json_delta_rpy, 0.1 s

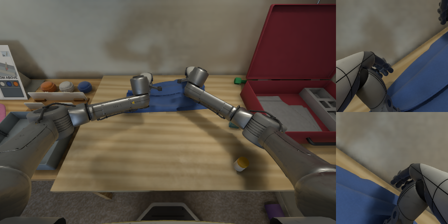R 842 -124 841, 32 0 -95, 95 0 32, 93, tips 10 -3 134, 24 106 136, 7 106 135, -11 107 131. L 787 108 838, 32 0 -95, -95 -1 -32, 92, tips 10 3 134, 24 -104 135, 7 -106 135, -11 -107 131. Base. Head 0 50. Camera 133 0 1403, 63 0 -77, 0 -100 0

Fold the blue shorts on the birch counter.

{"right": {"position": {"x": -2.0, "y": -1.2, "z": 2.8}, "rotation": {"roll": -0.2, "pitch": 2.3, "yaw": 0.0}, "grip": 0.83, "thumb": {"thumb_x": 0.4, "thumb_y": 1.7, "thumb_z": 0.1}, "index": {"index_x": -0.1, "index_y": -2.1, "index_z": 0.1}, "middle": {"middle_x": 0.0, "middle_y": -2.5, "middle_z": 0.0}, "ring": {"ring_x": 0.0, "ring_y": -2.6, "ring_z": 0.0}}, "left": {"position": {"x": -2.3, "y": -0.1, "z": 3.1}, "rotation": {"roll": 0.0, "pitch": 2.3, "yaw": -0.5}, "grip": 0.85, "index": {"index_x": 0.0, "index_y": -1.1, "index_z": 0.0}, "middle": {"middle_x": 0.0, "middle_y": -2.3, "middle_z": 0.0}, "ring": {"ring_x": 0.0, "ring_y": 1.8, "ring_z": 0.0}}}
